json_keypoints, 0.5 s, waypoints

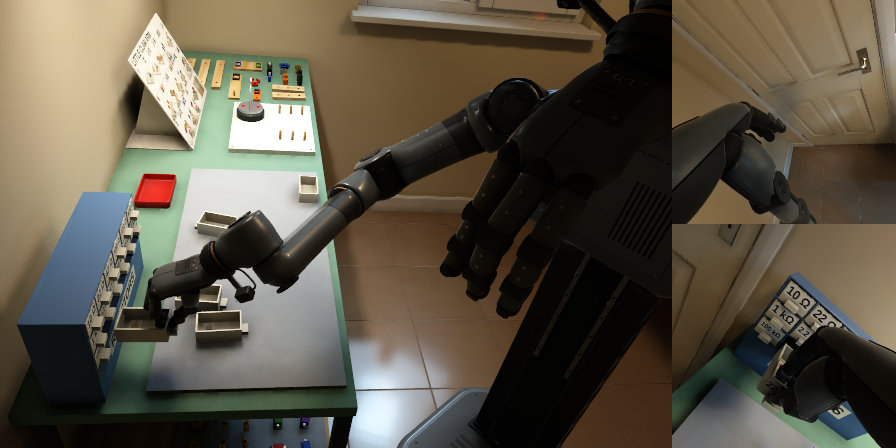R 684 -415 111, 17 -10 -98, 82 -53 20, 0, tips 17 39 122, 24 53 124, 6 52 124, -14 43 56. L 603 60 581, 0 0 -100, -100 0 0, 96, tips 17 13 122, 29 -106 123, 6 -107 125, -18 -107 121. Camera 923 182 812, -57 -55 -61, -75 65 11
{"right": {"points": [663.8, -402.9, 228.3, 676.1, -409.8, 108.8, 692.6, -420.4, 112.7], "thumb": [16.9, 39.3, 122.4], "index": [24.0, 52.9, 124.4], "middle": [5.6, 51.6, 123.8], "ring": [-13.5, 42.5, 56.3]}, "left": {"points": [603.2, 59.8, 700.9, 545.1, 59.8, 580.9, 661.1, 59.8, 580.8], "thumb": [16.9, 12.7, 122.0], "index": [29.1, -106.0, 123.5], "middle": [5.6, -106.9, 124.6], "ring": [-18.0, -107.0, 121.0]}}

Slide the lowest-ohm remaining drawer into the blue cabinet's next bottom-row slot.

{"right": {"points": [671.6, -410.9, 229.5, 687.1, -418.8, 110.4, 703.8, -428.9, 114.9], "thumb": [22.0, 71.4, 105.1], "index": [23.0, 34.9, 115.5], "middle": [5.6, 35.8, 114.1], "ring": [-13.4, 42.2, 56.9]}, "left": {"points": [603.2, 59.6, 700.9, 545.1, 58.7, 580.9, 661.1, 60.5, 580.8]}}
